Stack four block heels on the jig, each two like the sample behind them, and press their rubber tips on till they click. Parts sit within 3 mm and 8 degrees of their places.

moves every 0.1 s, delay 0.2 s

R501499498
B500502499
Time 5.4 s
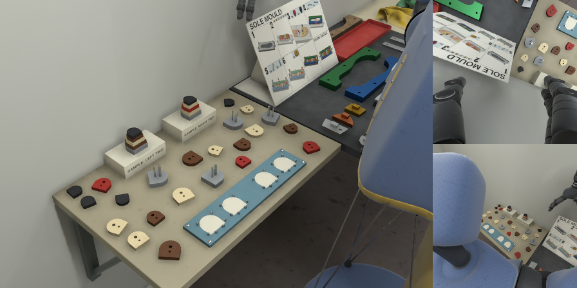C539 R531659625500600500460500408152t500408677i515590678m485590678e635530640

B498509496
R500498498 B497518491
B495527487
B494535483
B493543479
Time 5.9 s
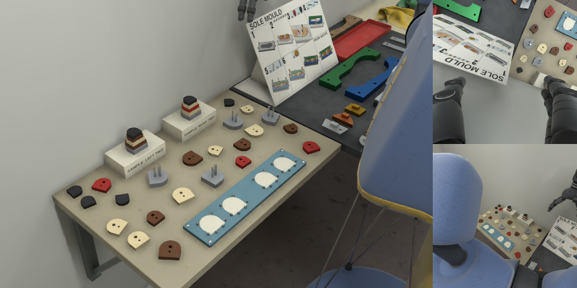C539 R533659621500600500458500409152t500408677i515590678m485590678e637529633

B492550476
B491557473
B490563470
B490566468
B490569466
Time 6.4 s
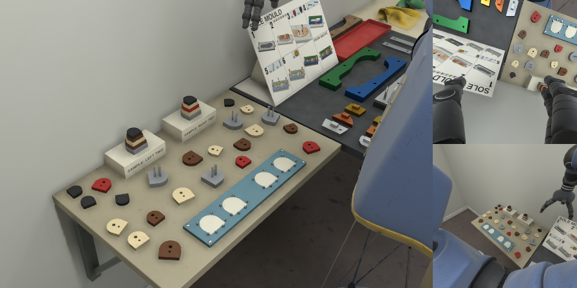C539 R537659604500600500450500414152t500408677i515590678m485590678e642530606

B489570466
B489571466
B490570467
B490568467
B490563469
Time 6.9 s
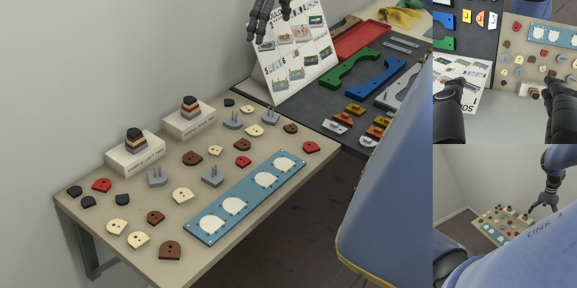C539 R541659580500600500439500421152t500408677i515590678m485590678e646530569

B490559471
B491553475
B493546478
B494539481
B495532485
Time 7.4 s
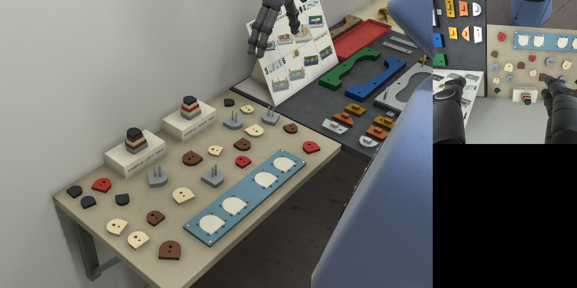C539 R542659560500600500432500427152t500408677i515590678m485590678e645530540

B496522490
B498513494
hold
hold
hold
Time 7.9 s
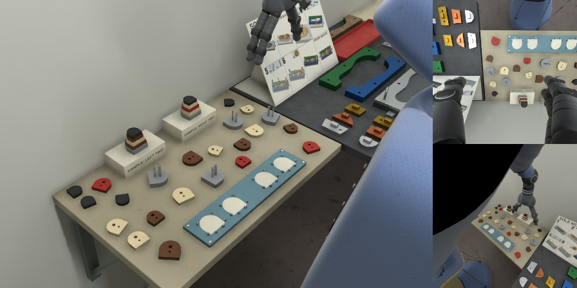C539 R542659554500600500429500429152t500408677i515590678m485590678e644530529

hold
hold
hold
hold
hold
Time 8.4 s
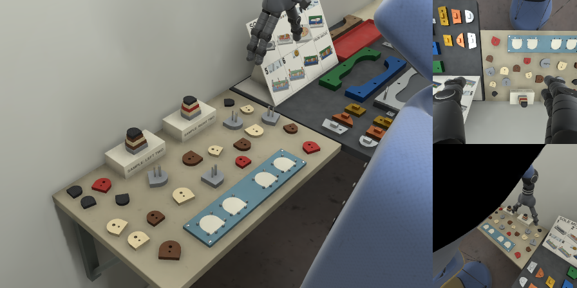C539 R542659554500600500429500429152t500408677i515590678m485590678e644530529

R501505502500499500500t500506500i500494500m500494500e502511513
R502513506500497500500t500512500i500488500m500488500e505523527
R504524519500494500500t500511500i500489500m500489500e508539541
R505532532500491500500t500509499i500490499m500490499e508549548
R507541542500487500500t500507499i500489499m500489499e503544541
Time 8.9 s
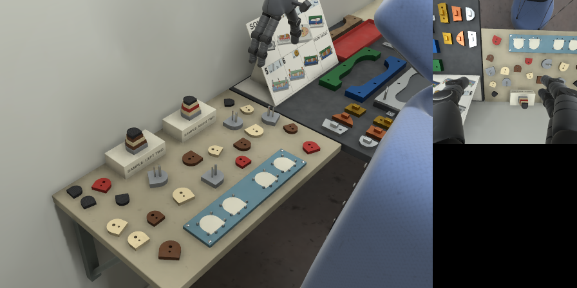C539 R543664558500600500433500426138t500419677i515579679m485579679e646538539

R507546546500486501500t500506500i500489500m500489500e496533530
R507548539501488501500t500506500i500488500m500488500e492527524
R506548529501490500500t500507500i500487500m500487500e493529524
R503547515t500508500i500488500m500488500e497539528
R501546506501498501500t500508500i500488500m500488500e498539526
